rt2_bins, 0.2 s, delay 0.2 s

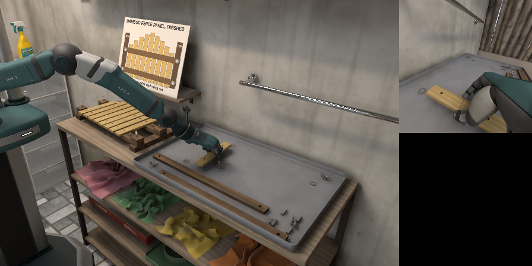R 594 576 42, -8 55 -83, 99 15 0, 19, tips 15 23 124, 15 69 125, 7 44 69. Base. Camera 1219 -238 650, -58 68 -46, 76 65 0

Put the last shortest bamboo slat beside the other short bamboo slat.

0 128 128 145 128 128 128 245 128 128 128 128 128 128 128 128 127 128 128 128
